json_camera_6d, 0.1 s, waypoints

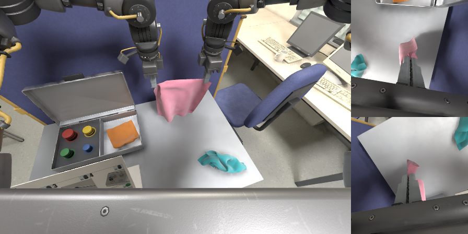R 129 -161 565, 0 55 83, 12 83 -55, 2. L -89 -137 549, 0 56 83, -13 -82 55, 2. Base. Head 0 56. Camera 670, 0 -56 -83
{"right": {"position": [0.129, -0.161, 0.565], "rotation": [0.992, -0.102, 0.069, 0.123, 0.826, -0.551], "gripper": 0.002}, "left": {"position": [-0.089, -0.137, 0.549], "rotation": [-0.992, 0.107, -0.069, -0.128, -0.822, 0.554], "gripper": 0.002}, "base": [0.000, 0.000, 0.000], "head": [-0.002, 0.981]}

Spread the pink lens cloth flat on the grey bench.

{"right": {"position": [0.131, -0.162, 0.565], "rotation": [0.993, -0.100, 0.066, 0.120, 0.826, -0.550], "gripper": 0.000}, "left": {"position": [-0.090, -0.137, 0.549], "rotation": [-0.992, 0.107, -0.073, -0.130, -0.823, 0.553], "gripper": 0.001}, "base": [0.000, 0.000, 0.001], "head": [-0.006, 0.980]}
